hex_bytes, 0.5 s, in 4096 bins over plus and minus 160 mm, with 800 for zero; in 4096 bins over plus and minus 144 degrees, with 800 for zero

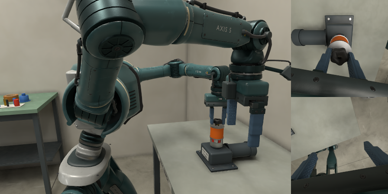R 216 200 452, 0 100 0, -2 0 -100, 110. L 300 333 847, -1 100 0, -100 -1 9, 37. Base. Camera 523, -1 25 97, 100 3 0

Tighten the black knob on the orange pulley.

8008008008008008000008008008008017FD9FEB62800800800
